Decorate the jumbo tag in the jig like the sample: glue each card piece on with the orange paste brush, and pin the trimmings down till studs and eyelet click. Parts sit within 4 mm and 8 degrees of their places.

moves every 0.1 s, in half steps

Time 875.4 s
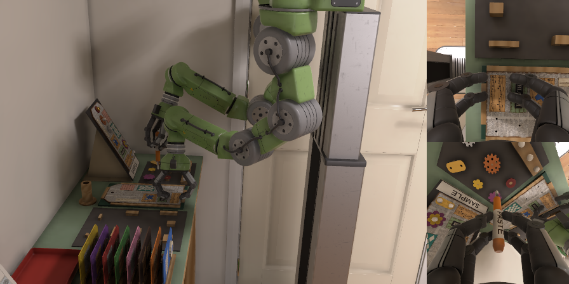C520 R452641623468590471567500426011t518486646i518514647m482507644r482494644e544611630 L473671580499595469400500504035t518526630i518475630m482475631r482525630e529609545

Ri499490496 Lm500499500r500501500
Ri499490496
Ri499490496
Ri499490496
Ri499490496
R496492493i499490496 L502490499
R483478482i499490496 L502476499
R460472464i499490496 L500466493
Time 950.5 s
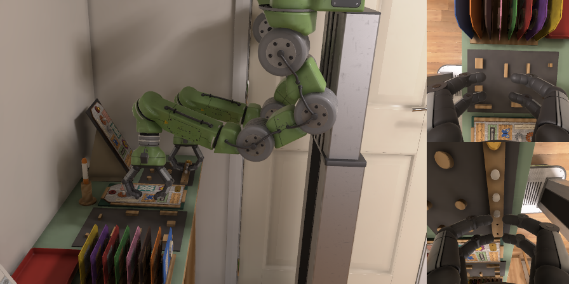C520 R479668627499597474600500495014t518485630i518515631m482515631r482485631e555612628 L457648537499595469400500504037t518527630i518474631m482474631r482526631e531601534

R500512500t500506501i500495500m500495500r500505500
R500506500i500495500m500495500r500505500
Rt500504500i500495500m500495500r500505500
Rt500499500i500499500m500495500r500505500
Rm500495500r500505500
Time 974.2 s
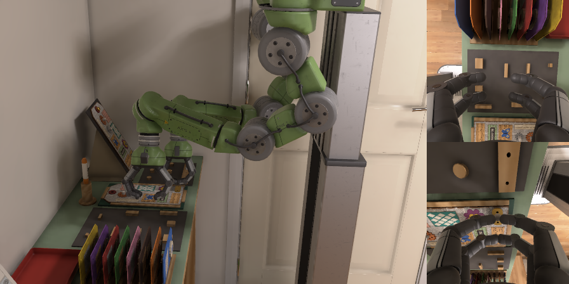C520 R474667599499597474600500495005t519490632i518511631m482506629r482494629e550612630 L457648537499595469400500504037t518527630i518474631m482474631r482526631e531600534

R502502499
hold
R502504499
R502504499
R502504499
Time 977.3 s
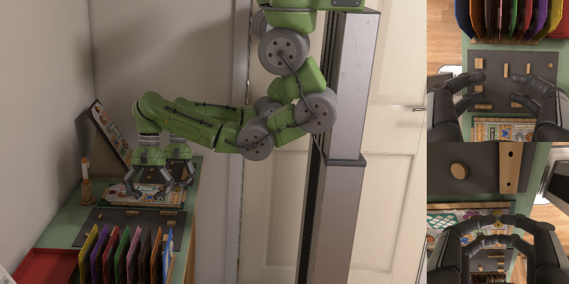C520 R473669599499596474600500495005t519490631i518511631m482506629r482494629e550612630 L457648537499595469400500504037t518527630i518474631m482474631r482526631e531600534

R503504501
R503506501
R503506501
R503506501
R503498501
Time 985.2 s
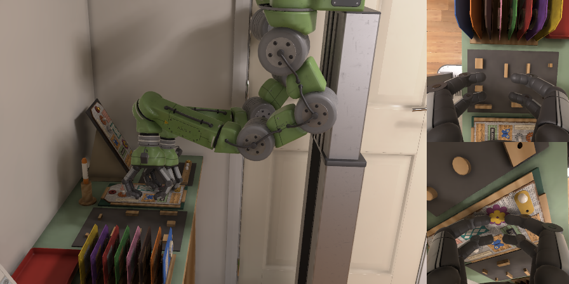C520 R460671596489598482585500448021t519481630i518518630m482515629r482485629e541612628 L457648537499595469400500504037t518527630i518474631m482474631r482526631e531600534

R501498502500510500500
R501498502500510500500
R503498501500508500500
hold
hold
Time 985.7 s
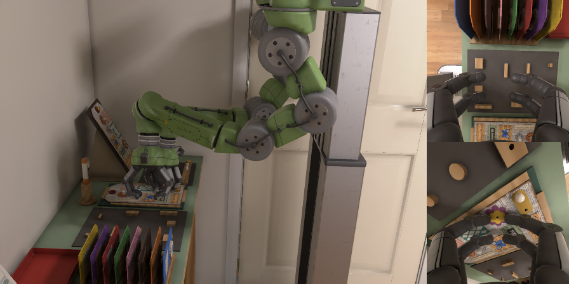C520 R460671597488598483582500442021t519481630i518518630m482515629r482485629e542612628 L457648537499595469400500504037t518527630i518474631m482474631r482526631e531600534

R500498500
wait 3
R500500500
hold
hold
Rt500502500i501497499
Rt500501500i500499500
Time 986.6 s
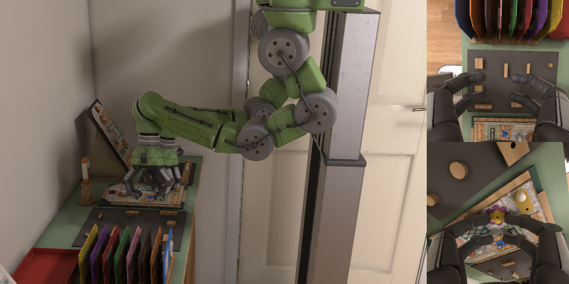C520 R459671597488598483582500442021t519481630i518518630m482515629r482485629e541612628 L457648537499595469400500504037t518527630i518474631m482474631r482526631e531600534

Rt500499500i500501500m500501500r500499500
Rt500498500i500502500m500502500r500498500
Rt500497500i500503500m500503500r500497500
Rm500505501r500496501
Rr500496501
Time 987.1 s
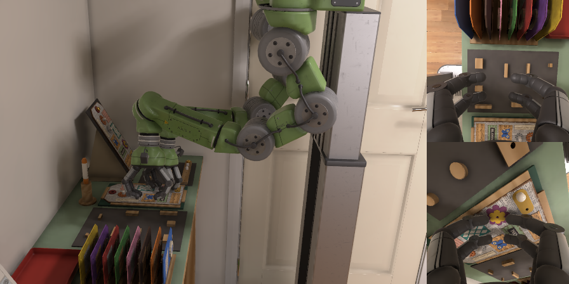C520 R459671597488598483582500442025t519479631i518520631m482517629r482482629e541612628 L457648537499595469400500504037t518527630i518474631m482474631r482526631e531600534

Rm500503501
hold
hold
R503496501
R503492501
R501488502m500501500
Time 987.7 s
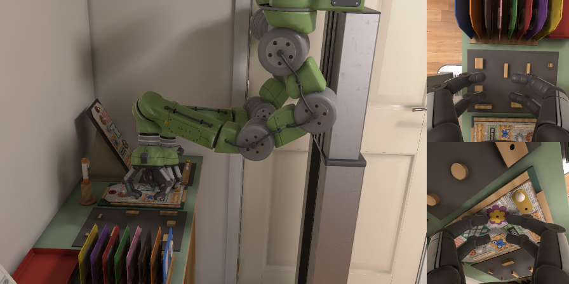C520 R459671597488598483582500442027t519478631i518521631m482520630r482479630e542612628 L457648537499595469400500504037t518527630i518474631m482474631r482526631e531600534

R500486500r500499501
R502486499
hold
R502496499
hold
hold
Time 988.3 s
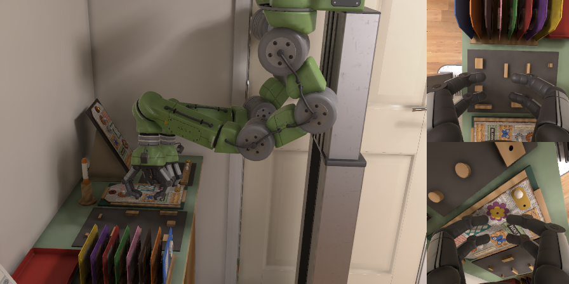C520 R459668597488598483582500442027t519478631i518521631m482521630r482479631e541612628 L457648537499595469400500504037t518527630i518474631m482474631r482526631e531600534

R504484502t500505500i500495500m500495500r500505500
R505472509500496500500
R516476527498488501500t500505500i500495500r500505500
R529490553498478501500t500501500i500499500m500499500r500501500
R542498578497468502500t500500499i500497499m500497499r500503499
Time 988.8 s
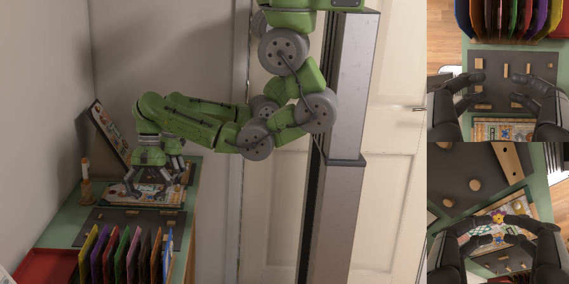C520 R463664604489597480587500451017t519484631i518516631m482517630r482483631e545611629 L457648537499595469400500504037t518527630i518474631m482474631r482526631e531600534

R549500594497460502500t500499500i500499500m500498500r500502500
R552502602498456501500i500498499r500502499
R551502600498456501500t500502499i500496498m500497498r500504498
R545502592498462501500t500501500i500499500m500499500r500501500
R540502579498468501500t500503499i500497499m500497499r500503499
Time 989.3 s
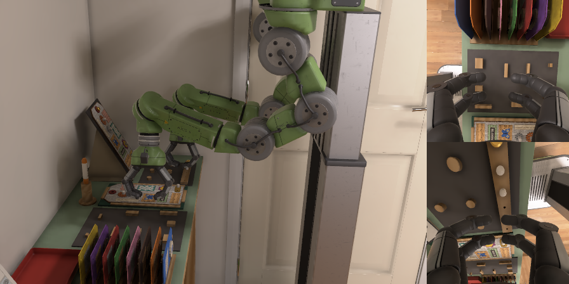C520 R476665629495596474599501485013t519484630i518513629m482514629r482487629e553611628 L457648537499595469400500504037t518527630i518474631m482474631r482526631e531600534

R531510556499476498500t500501501i500502502m500501502r500498502e497508495
R522516536501484497500i500502501r500498501e495512499 Le500502500
R510512517502492499500m500502501
hold
hold
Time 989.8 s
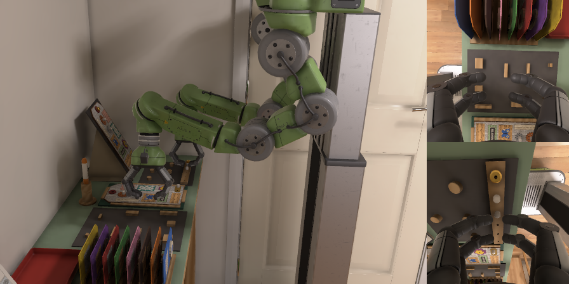C520 R479667635498596473600500495014t519485631i518515631m482515631r482485630e553612627 L457648537499595469400500504037t518527630i518474631m482474631r482526631e531600534

hold
hold
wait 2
R502508496
R501516495t500503500i500497500m500497500r500503500
R502516496t500506500i500495500m500495500r500505500
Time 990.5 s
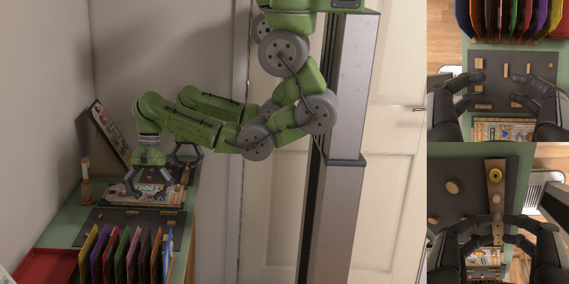C520 R479669635499596474600500495013t519486631i518515631m482514631r482486630e553613627 L457648537499595469400500504037t518527630i518474631m482474631r482526631e531600534

R502508499i500495500m500495500
Rt500504500i500495500m500495500r500505500
Rt500498500i500499500m500495500r500505500
Rm500495500r500505500
Rt500501499i500498499m500499499r500501499
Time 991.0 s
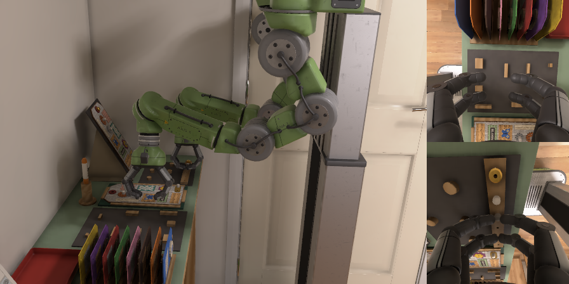C520 R479670635498597474600500495006t519489631i518511631m482508631r482492631e553613627 L457648537499595469400500504037t518527630i518474631m482474631r482526631e531600534

Rt500504498i500495497m500497497r500502497
Rt500505498i500494497m500496497r500504497
hold
Ri500493497m500496498
Rr500504498
Ri500492496
R502498499
R502490499
R501480497
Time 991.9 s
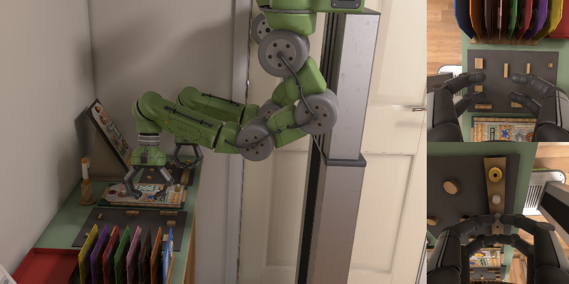C520 R479669634498596474600500495005t519489631i518510631m482506629r482494629e553613627 L457648537499595469400500504037t518527630i518474631m482474631r482526631e531600534

R498476492
R494478482
R485488463500504500500
R474496441500506500500
R464500419499508498500
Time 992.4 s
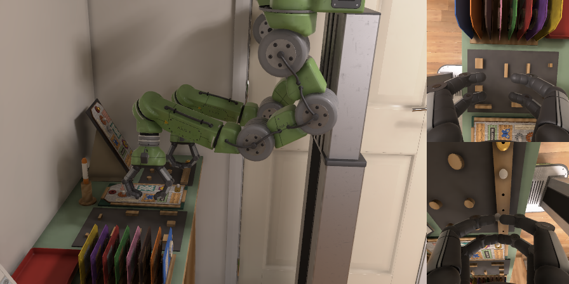C520 R475665625498597474600500492005t519489631i518510631m482506629r482494629e552612628 L457648537499595469400500504037t518527630i518474631m482474631r482526631e531600534

R457498405500510500500
R457498400498510501500
R459498404498510501500
R463498415498510501500
R470498430498508501500
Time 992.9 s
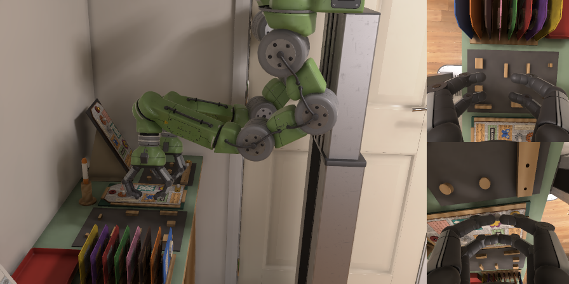C520 R465665603497597475599499484005t519489631i518510631m482506629r482494629e543612629 L457648537499595469400500504037t518527630i518474631m482474631r482526631e531600534

R479506450498506501500
R489512469
R496510486
hold
hold
hold
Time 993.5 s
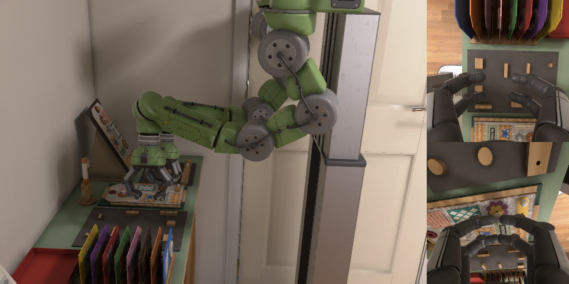C520 R461667596496597474598500482005t519489631i518510631m482506629r482494629e540613628 L457648537499595469400500504037t518527630i518474631m482474631r482526631e531600534

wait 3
R501502502
hold
R501502502
hold
Rt500505497i500493497
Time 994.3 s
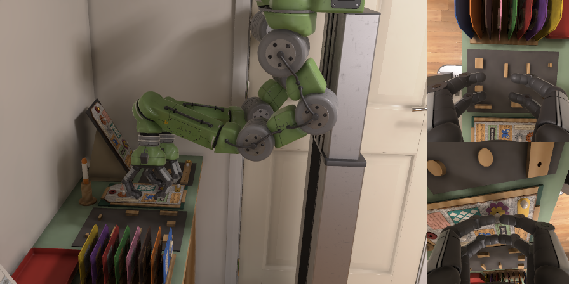C520 R461668596496597474598500482005t519489631i518510631m482506629r482494629e540613628 L457648537499595469400500504037t518527630i518474631m482474631r482526631e531600534

hold
hold
hold
R501500502
R501502502
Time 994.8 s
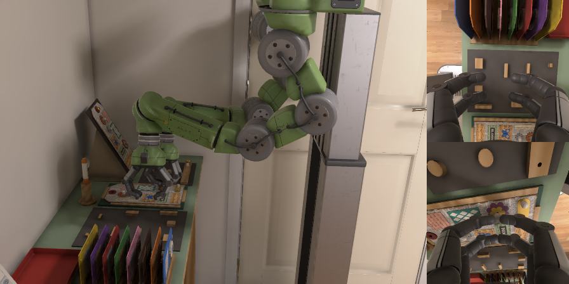C520 R461668596496597474598500482005t519489631i518510631m482506629r482494629e540613628 L457648537499595469400500504037t518527630i518474631m482474631r482526631e531600534

R503504501
hold
R502502499
hold
R500502500
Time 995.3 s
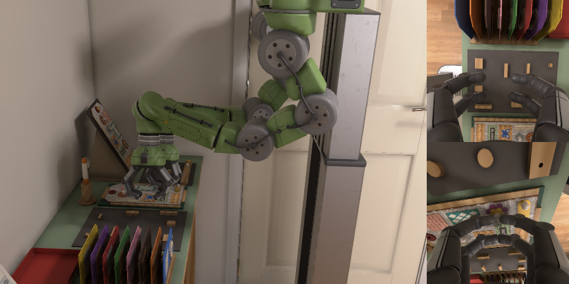C520 R461669596496597474598500482005t519489631i518510631m482506629r482494629e540613628 L457648537499595469400500504037t518527630i518474631m482474631r482526631e531600534

R501504502
R503504501
R503504501
R503506501
R503508501
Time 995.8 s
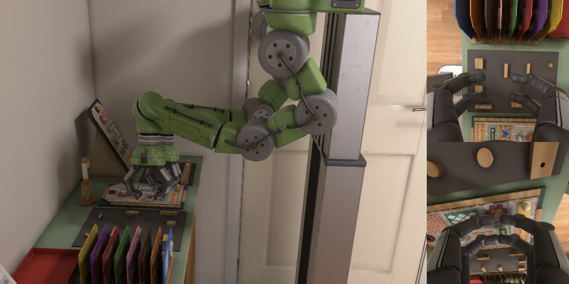C520 R461670596495597474598500482005t519489631i518511631m482506629r482494629e540613628 L457648537499595469400500504037t518527630i518474631m482474631r482526631e531600534

R503498501
hold
hold
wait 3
Rt500503498i500496497m500497498r500502498
R501496502t500501500i500499500m500499500r500501500
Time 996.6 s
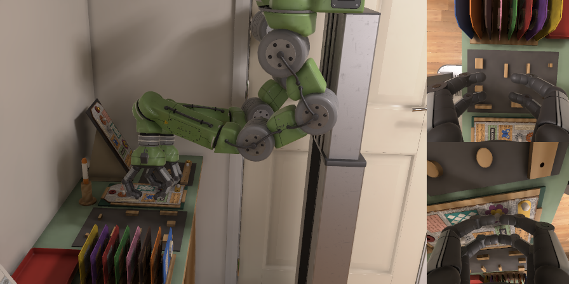C520 R461670596496597474598500482005t519489631i518510631m482506629r482494629e540613628 L457648537499595469400500504037t518527630i518474631m482474631r482526631e531600534

Rt500499500i500501500m500501500r500499500
R503494501t500498500i500502500m500502500r500499500
R503484501t500497500i500503500m500502500r500498500
R505474504i500502500m500504500r500496500
R512478523t500497500i500503500m500507501r500493501
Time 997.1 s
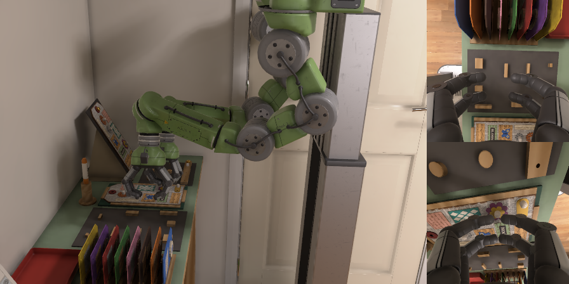C520 R462667597495597474598500482010t519487631i518513632m482508630r482492630e540612628 L457648537499595469400500504037t518527630i518474631m482474631r482526631e531600534

R520490546500496500500t500498499i500502499
R530498570500494500500
R536500588500492500500
R541502596500492500500
R542500598500490500500
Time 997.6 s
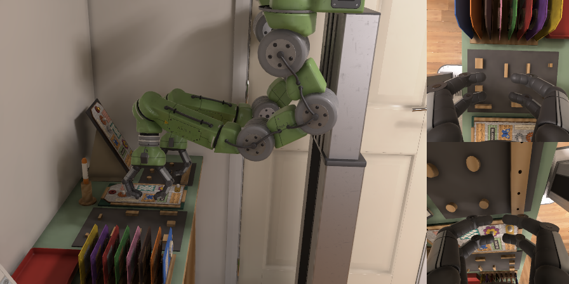C520 R469665615496596473599500487014t519485630i518515631m482515631r482485631e548612629 L457648537499595469400500504037t518527630i518474631m482474631r482526631e531600534

R540502598502490499500
R536502595502492499500
R531500584502492499500
R528498570
R521506550503496501500
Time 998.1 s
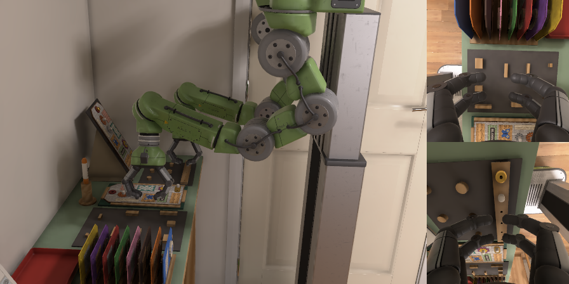C520 R477666636498596473600500493014t519485630i518515631m482515631r482485631e551612628 L457648537499595469400500504037t518527630i518474631m482474631r482526631e531600534

R513512534503496501500
R509510518
hold
hold
hold
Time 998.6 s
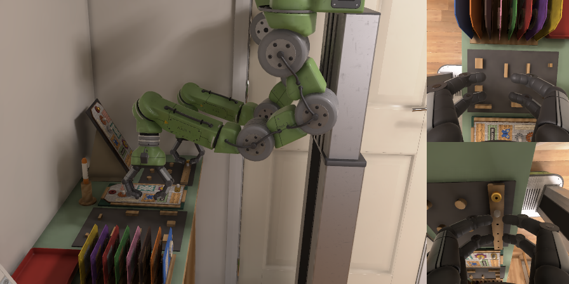C520 R480667642498596474600500495014t519485630i518515631m482515631r482485631e551612628 L457648537499595469400500504037t518527630i518474631m482474631r482526631e531600534

hold
hold
hold
R500506500
R500512500t500504500i500497500m500497500r500503500
R501512502t500506500i500495500m500495500r500505500
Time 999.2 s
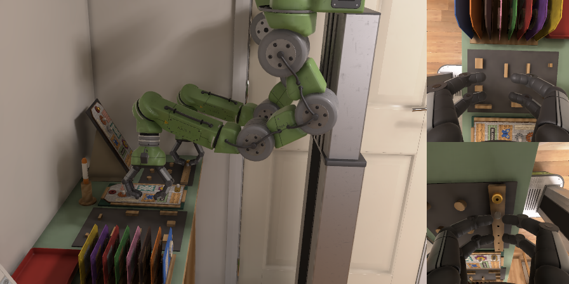C520 R479669642499597474600500495011t519487630i518514631m482514631r482487631e551613628 L457648537499595469400500504037t518527630i518474631m482474631r482526631e531600534

Ri500495500m500495500r500505500
R502502499t500504500i500495500m500495500r500505500
R502500499t500498500i500499500m500495500r500505500
Rm500495500r500505500
Rt500501499i500497498m500499499r500501499
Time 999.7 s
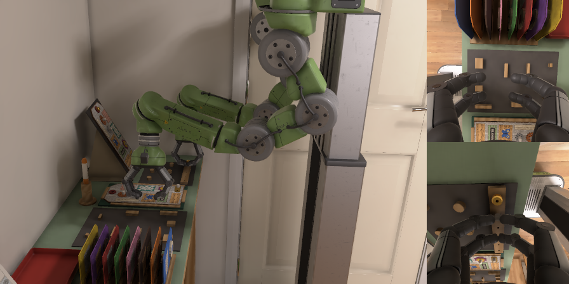C520 R479670642498597474600500495006t519489630i518510631m482507631r482493631e551613628 L457648537499595469400500504037t518527630i518474631m482474631r482526631e531600534

Rt500504498i500494497m500497497r500503497
Rt500505498i500494497m500496496r500504497
Ri500493496m500495497r500504497
Ri500492496r500504497
Rr500504498
hold
R502498499
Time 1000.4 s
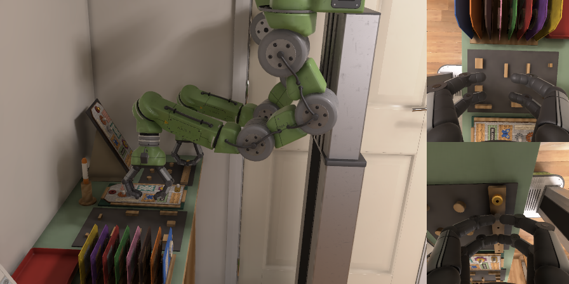C520 R479670642498597474600500495005t519489631i518510631m482506629r482494629e551613628 L457648537499595469400500504037t518527630i518474631m482474631r482526631e531600534

R502488499
R502478499
R501474495
R500476488
R498484466500496500500
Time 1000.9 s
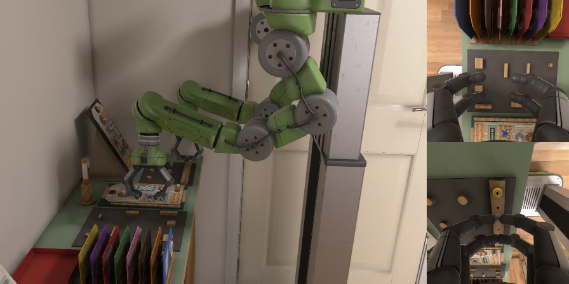C520 R479665641498597474600500495005t519489631i518510631m482506629r482494629e551611628 L457648537499595469400500504037t518527630i518474631m482474631r482526631e531600534

R497492444500494500500
R496496419499494498500e513504502
R494496401499492498500e510506506
R493496390498492501500
R492496389498490501500
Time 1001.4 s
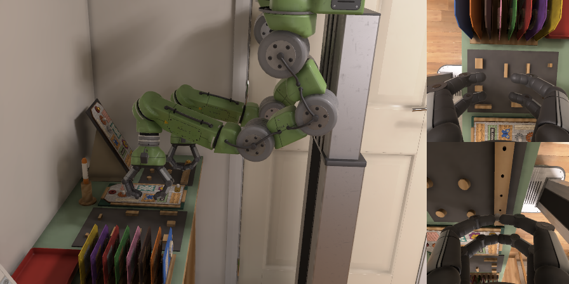C520 R477664620500597475600500502005t519489631i518510631m482506629r482494629e553612629 L457648537499595469400500504037t518527630i518474631m482474631r482526631e531601534

R491498391498492501500
R491498398498492501500
R491502415497494499500
R491504431497494499500
R495514452
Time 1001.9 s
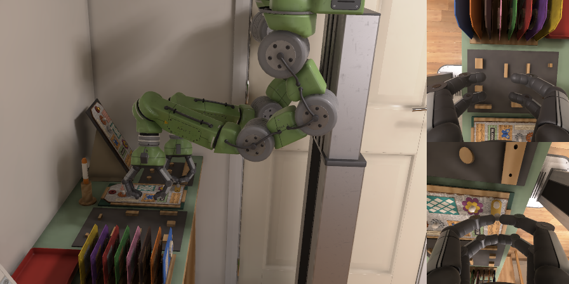C520 R475664596502597475600500508005t519489631i518510631m482506629r482494629e548612629 L457648537499595469400500504037t518527630i518474631m482474631r482526631e531601534

R498520473498498501500
R500514488
hold
hold
hold
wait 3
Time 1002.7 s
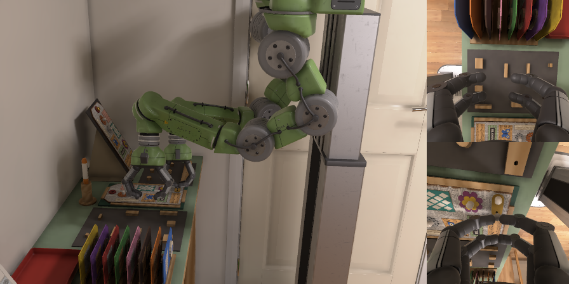C520 R474667593502597474600500509005t519489631i518510631m482506629r482494629e547613629 L457648537499595469400500504037t518527630i518474631m482474631r482526631e531601534

R500500500
R500502500
R500504500
R502504499
R502504499
R502504499t500505497i500493497
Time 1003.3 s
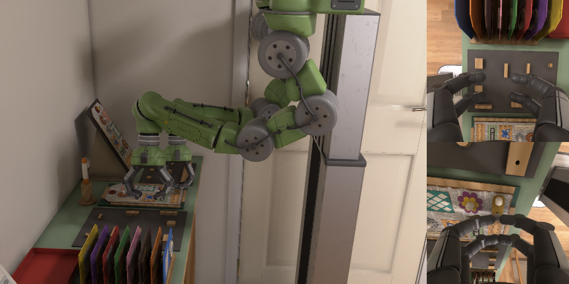C520 R474668593502597474600500509005t519489631i518510631m482506629r482494629e547613629 L457648537499595469400500504037t518527630i518474631m482474631r482526631e531601534

R502504499
R500504500
R500504500
R503504501
R503504501
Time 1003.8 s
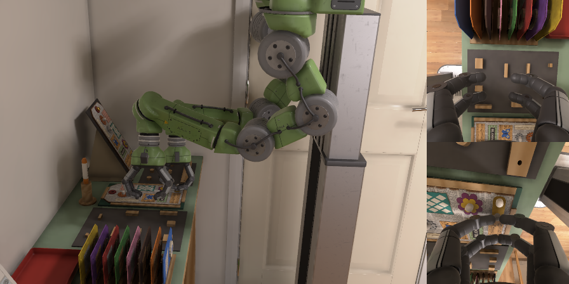C520 R474669592502597474600500509005t519489631i518510631m482506629r482494629e547614629 L457648537499595469400500504037t518527630i518474631m482474631r482526631e531601534

R502504499
R502498499
hold
hold
hold
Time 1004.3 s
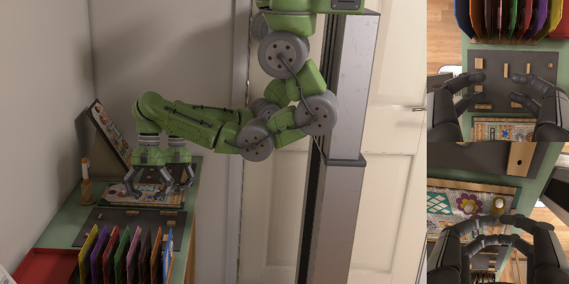C520 R474670592502597474600500509005t519489631i518510631m482506629r482494629e547614629 L457648537499595469400500504037t518527630i518474631m482474631r482526631e531601534

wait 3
Rt500502498i500497498m500498499r500502499
R501498502t500499500i500501500m500500501r500500501
Rm500501500r500499500
R501496502t500498500i500502500m500502500r500498500
R503486501t500496500i500504500m500505499r500495499
R503476505t500498500i500502500m500504500r500496500
